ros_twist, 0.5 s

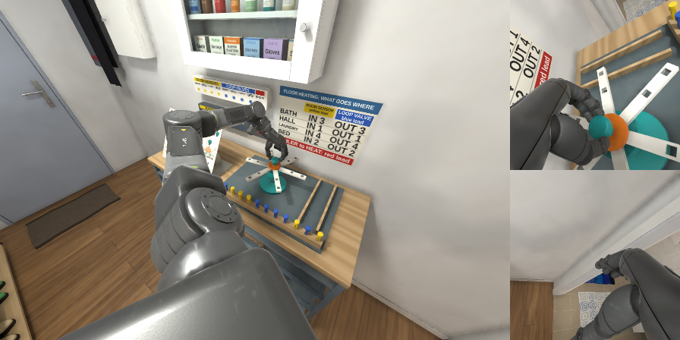R 540 -175 609, -1 0 -100, 100 0 -1, 96, tips 15 -12 123, 21 106 124, 4 106 125, -13 107 122, -28 104 102. L 374 600 176, 0 0 -100, -75 66 0, 26, tips 15 -26 124, 24 -67 126, 7 -67 125, -10 -43 56, -22 -42 50. Base. Head 65 40. Camera 27 79 637, 32 69 -65, 90 -43 0

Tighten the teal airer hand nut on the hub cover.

right_twist: {linear: {x: 0.001, y: 0.000, z: 0.000}, angular: {x: 0.00, y: 0.00, z: 0.00}}
right_gripper: {position: 0.096}
right_thumb: {thumb_x: 0.000, thumb_y: 0.000, thumb_z: 0.000}
right_index: {index_x: 0.000, index_y: 0.000, index_z: 0.000}
right_middle: {middle_x: 0.000, middle_y: 0.000, middle_z: 0.000}
right_ring: {ring_x: 0.000, ring_y: 0.000, ring_z: 0.000}
right_little: {little_x: 0.000, little_y: 0.000, little_z: 0.000}
left_twist: {linear: {x: 0.000, y: -0.001, z: 0.001}, angular: {x: -0.01, y: 0.01, z: -0.72}}
left_gripper: {position: 0.030}
left_thumb: {thumb_x: -0.002, thumb_y: 0.028, thumb_z: 0.006}
left_index: {index_x: 0.003, index_y: -0.021, index_z: 0.003}
left_middle: {middle_x: 0.000, middle_y: -0.016, middle_z: 0.003}
left_ring: {ring_x: 0.000, ring_y: 0.000, ring_z: 0.000}
left_little: {little_x: 0.000, little_y: 0.000, little_z: 0.000}
cmd_vel: {linear: {x: 0.000, y: 0.000}, angular: {z: 0.000}}
head: {pan: 0.00, tilt: 0.00}
